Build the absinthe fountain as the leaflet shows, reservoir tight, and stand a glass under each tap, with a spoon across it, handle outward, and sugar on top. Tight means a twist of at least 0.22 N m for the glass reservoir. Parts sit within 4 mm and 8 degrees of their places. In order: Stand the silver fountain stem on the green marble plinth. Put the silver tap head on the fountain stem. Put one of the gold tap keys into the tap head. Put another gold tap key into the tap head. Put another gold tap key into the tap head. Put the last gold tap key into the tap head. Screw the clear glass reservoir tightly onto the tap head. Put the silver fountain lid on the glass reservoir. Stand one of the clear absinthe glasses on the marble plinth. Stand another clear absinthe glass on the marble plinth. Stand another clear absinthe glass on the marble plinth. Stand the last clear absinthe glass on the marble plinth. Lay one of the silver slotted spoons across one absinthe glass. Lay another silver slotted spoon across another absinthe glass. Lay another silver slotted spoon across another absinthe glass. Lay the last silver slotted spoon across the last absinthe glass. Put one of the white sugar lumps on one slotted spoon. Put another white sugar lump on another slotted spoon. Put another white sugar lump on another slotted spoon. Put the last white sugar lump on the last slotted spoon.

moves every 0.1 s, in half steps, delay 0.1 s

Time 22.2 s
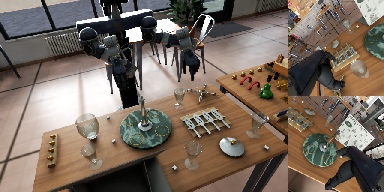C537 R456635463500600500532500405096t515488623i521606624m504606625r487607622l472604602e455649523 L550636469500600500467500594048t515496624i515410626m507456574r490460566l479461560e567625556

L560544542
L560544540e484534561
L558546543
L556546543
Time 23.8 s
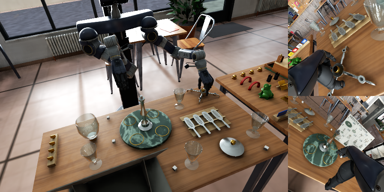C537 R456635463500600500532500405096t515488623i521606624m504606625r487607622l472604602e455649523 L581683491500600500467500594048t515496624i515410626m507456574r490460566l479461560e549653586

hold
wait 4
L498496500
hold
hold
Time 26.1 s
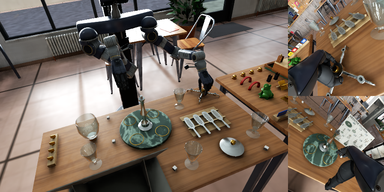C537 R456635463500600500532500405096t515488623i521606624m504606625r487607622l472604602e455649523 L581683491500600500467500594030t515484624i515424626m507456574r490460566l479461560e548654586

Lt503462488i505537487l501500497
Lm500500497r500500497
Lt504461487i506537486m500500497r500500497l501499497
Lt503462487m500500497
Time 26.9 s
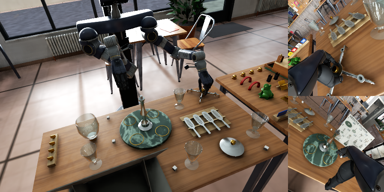C537 R456635463500600500532500405096t515488623i521606624m504606625r487607622l472604602e455649523 L581684491500600500467500594026t516481624i514426625m507456566r490460559l479460554e548653586

hold
L498494500
L498488500t502462487m500499498r499499499l500499499
L496474501
L496458501
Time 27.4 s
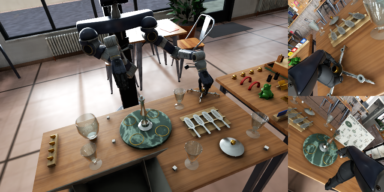C537 R456635463500600500532500405096t515488623i521606624m504606625r487607622l472604602e455649523 L581683491500600500467500594026t515482624i514426625m507456564r490459557l479460552e548653586

L496446499r500499499l500499499
L496438499e528470496
L493430495
L491426494
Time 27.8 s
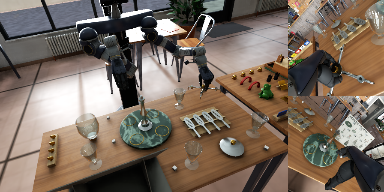C537 R456635463500600500532500405096t515488623i521606624m504606625r487607622l472604602e455649523 L580673491500600500467500594025t514481624i514428625m507455562r490458556l478458551e552649585

L490422490
L486420484e536454478
L486416483
L486416483
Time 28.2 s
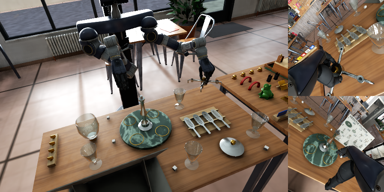C537 R456635463500600500532500405096t515488623i521606624m504606625r487607622l472604602e455649523 L579660489500600500467500594025t514481624i514428625m507455562r490458556l478458551e559641582

L480420482
L470428476e525452466
L459438470
L449448464
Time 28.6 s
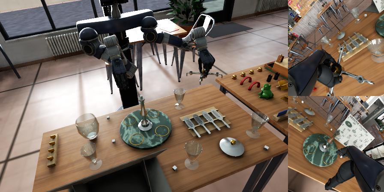C537 R456635463500600500532500405096t515488623i521606624m504606625r487607622l472604602e455649523 L575641483500600500467500594024t514481624i514428625m507455562r490458556l478458551e565631575

L442458459
L439466456e511468447
L435468455
L433466453
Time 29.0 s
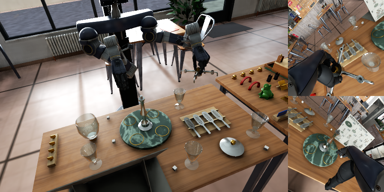C537 R456635463500600500532500405096t515488623i521606624m504606625r487607622l472604602e455649523 L563633474500600500467500594024t514481624i514428625m507455562r490458556l478458551e568623564

L433464453e500464434
L435464455
L435464455
L433464455e488462433
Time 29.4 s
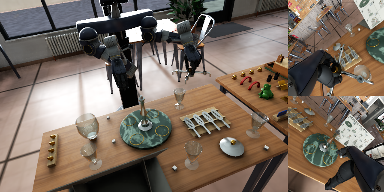C537 R456635463500600500532500405096t515488623i521606624m504606625r487607622l472604602e455649523 L549626464500600500467500594024t514481624i514428625m507455562r490458556l478458551e568616550

L431466455
L432470457
L434474457
L432480459498500500500e471472441
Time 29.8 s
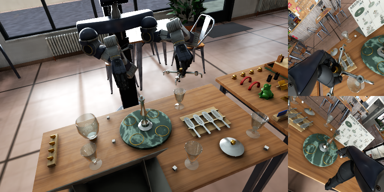C537 R456635463500600500532500405096t515488623i521606624m504606625r487607622l472604602e455649523 L537621455500600500467500594024t514481624i514428625m507455562r490458556l478458551e565608535

L428486460
L428492460
L428494458
L427494456e455480444
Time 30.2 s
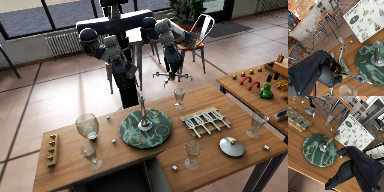C537 R456635463500600500532500405096t515488623i521606624m504606625r487607622l472604602e456649523 L520618444500600500467500594024t514481624i514428625m507455562r490458556l478458551e557603522

Re497500503 L425494457
L426496459e448482450
L426498461
L429496462
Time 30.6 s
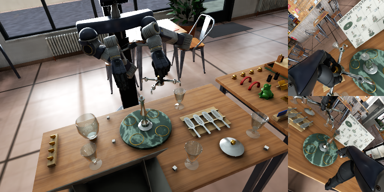C537 R456636463500600500532500405096t515488623i521606624m504606625r487607622l472604602e455649524 L506618436500600500467500594024t514481624i514428625m507455562r490458556l478458551e547600510

L431500466
L438502466e448490466
L445506473
L455510483
